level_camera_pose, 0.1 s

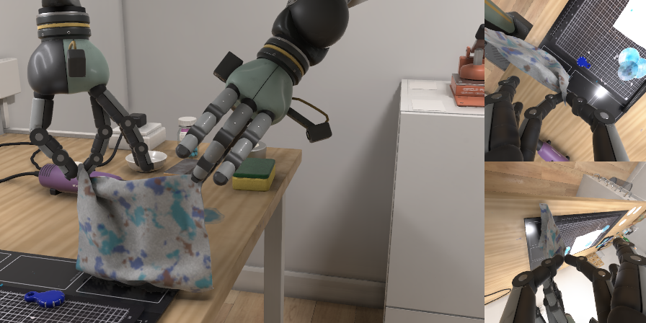R -47 213 631, -58 69 -42, 11 -45 -89, 0, tips 0 -12 144, 23 80 144, 0 6 145, -23 80 144. L -198 218 672, 6 98 -17, -95 0 -31, 0, tips 0 9 145, 23 -77 145, 0 -5 148, -23 -78 145. Camera 366, 0 31 95, 100 1 0
R488553408442569458511455411000t500500500i500500500m500500500r500500500 L451555418506598483405500469000t500500500i500500500m500500500r500500500

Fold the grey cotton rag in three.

R489554410442571460510458410000t500504498m500495498 L451555420505598484405500468000t500476487i500500499m500536475
